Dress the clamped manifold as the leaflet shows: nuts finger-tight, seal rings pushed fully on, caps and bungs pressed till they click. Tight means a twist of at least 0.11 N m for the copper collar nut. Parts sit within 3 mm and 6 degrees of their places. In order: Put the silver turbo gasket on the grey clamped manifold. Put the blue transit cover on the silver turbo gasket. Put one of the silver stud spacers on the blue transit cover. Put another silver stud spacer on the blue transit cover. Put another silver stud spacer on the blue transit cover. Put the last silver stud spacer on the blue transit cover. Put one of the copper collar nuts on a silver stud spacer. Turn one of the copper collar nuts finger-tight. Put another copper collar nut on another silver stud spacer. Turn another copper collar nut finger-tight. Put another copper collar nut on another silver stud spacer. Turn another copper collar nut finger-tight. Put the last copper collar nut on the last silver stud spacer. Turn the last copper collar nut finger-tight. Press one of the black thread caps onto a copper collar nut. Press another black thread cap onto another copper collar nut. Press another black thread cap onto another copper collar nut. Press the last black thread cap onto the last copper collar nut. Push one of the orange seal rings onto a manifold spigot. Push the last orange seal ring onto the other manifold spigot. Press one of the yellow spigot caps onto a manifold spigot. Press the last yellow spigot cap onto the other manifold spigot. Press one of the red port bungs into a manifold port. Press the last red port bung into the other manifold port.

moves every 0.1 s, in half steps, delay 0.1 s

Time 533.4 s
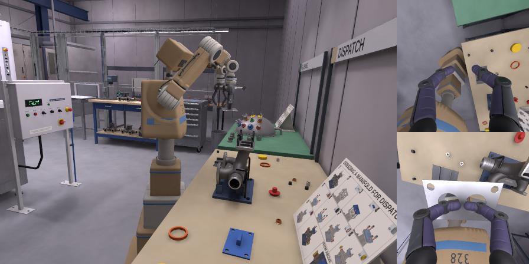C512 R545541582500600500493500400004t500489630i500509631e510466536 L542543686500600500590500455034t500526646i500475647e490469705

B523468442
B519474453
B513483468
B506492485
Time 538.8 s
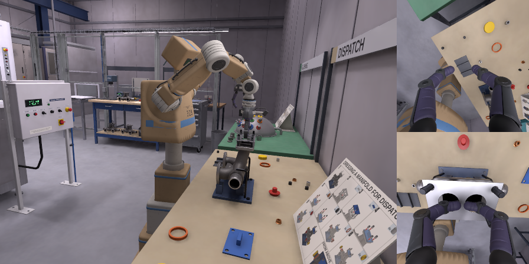C512 R557566519500600501475501403004t500489630i500509631e513479487 L569543651500600500579500438034t500526646i500475647e522470681

R497508500
R497508500
R497508500
R497508500
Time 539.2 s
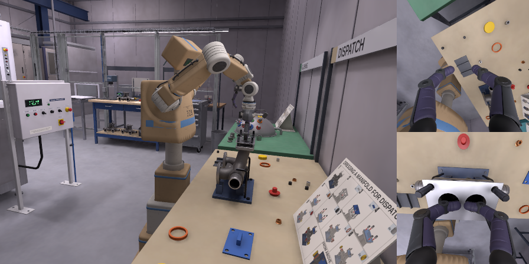C512 R557568519500600501475501403004t500489630i500509631e514480486 L569543651500600500579500438034t500526646i500475647e522470681

R497508500
R497508500
R497508500
R497506500
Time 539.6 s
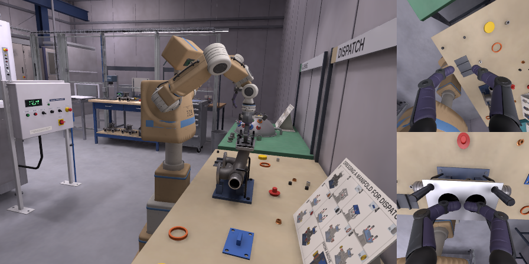C512 R557571519500600501474501403004t500489630i500509631e515481486 L569543651500600500579500438034t500526646i500475647e522470681

R497506500
R497504500
R497502500
hold
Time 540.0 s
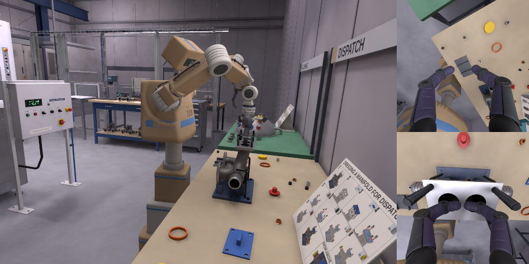C512 R557572519500600501475501403004t500489630i500509631e516482486 L569543651500600500579500438034t500526646i500475647e522470681

hold
Rt500504498i500494496
R496498501t500501500i500499500
Rt500498500i500502500
R497498500t500495500i500504500
Rt500490501i500511500
Rt500492500i500509500
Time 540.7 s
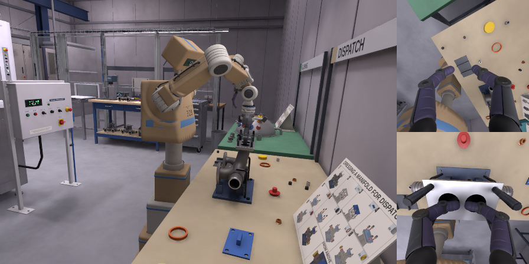C512 R557572519500600501475501403009t500485630i500511630e516482486 L569543651500600500579500438034t500526646i500475647e522470681

Ri500507500
Rt500497500
R497496500t500499500i500501500
R497494500t500501500
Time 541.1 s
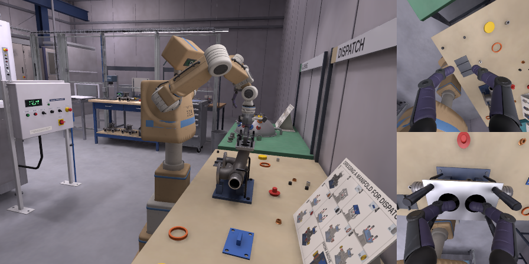C512 R557572519500600501475501403024t500479630i500519630e516482486 L569543651500600500579500438034t500526646i500475647e522470681

R496488501t500502500
R496476501
R497460500
R497436497e479466515
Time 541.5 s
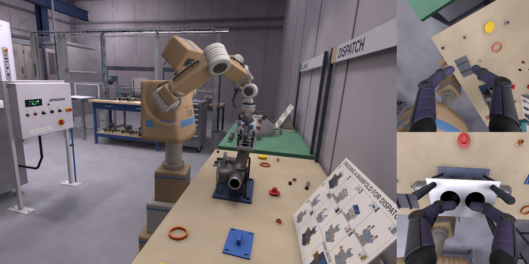C512 R557569519500600501475501403022t500480630i500519630e515481486 L569543651500600500579500438034t500526646i500475647e522470681

R496412495e470454520
R495398491e465454524
R493396482e465456526
R489414458
